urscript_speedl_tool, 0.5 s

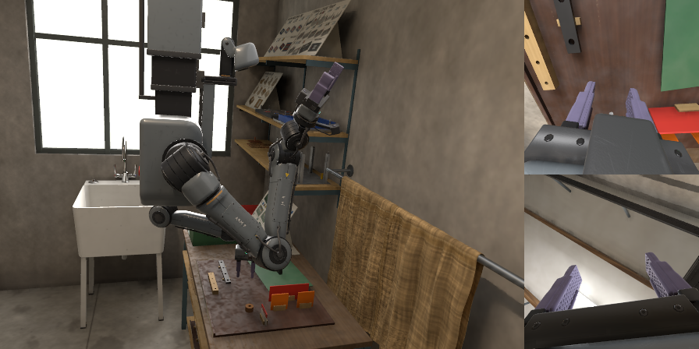R 177 -8 1028, 34 -85 -40, 37 -27 89, 94. L -7 826 1495, 0 100 1, 100 0 0, 48. Base. Camera 914, 2 25 97, 100 -8 0

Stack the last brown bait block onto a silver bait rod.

speedl(in_tool([0.000, 0.000, 0.000, 0.00, 0.00, 0.00]), a=5) # right
rq_move(0) # right
speedl(in_tool([-0.228, 0.042, 0.022, 0.01, -0.01, -0.07]), a=5) # left
rq_move(125) # left
set_base([0.000, 0.000, 0.000])
